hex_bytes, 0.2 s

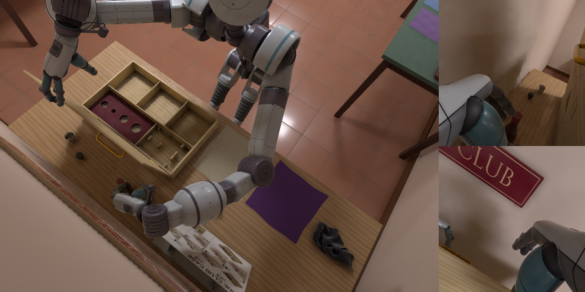R -390 777 531, 0 100 0, -59 0 -80, 119, tips 21 -14 152, 30 130 154, 6 130 155. L -250 1102 295, -2 74 68, 99 -10 13, 55, tips 22 -20 153, 30 -96 155, 6 -96 154. Base. Camera 2197, 7 91 40, 100 -8 0

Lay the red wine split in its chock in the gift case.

8008008008008008000008008008008008008008008008007FA7CE82F8047F88218A9800800800800800800800800800800800800
